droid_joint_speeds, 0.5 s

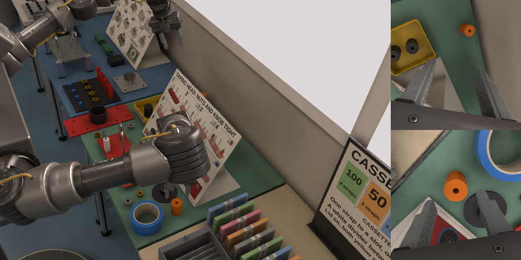R joints 114 27 -126 112 -60 11 111, 492 -222 95, 0 0 -100, -87 50 0, 52. L joints 118 13 -129 37 -72 41 -3, 738 295 304, 29 -11 -95, 81 -50 31, 52. Torso joints 697. Camera 105 -903 1064, 40 63 -66, 87 -49 6

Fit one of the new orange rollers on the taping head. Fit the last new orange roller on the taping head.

[0.00, 0.00, 0.00, 0.01, 0.00, 0.00, 0.00, 0.53, -0.45, 0.26, 0.92, 0.17, 0.25, -0.97, 1.63, 0.53, -0.001]
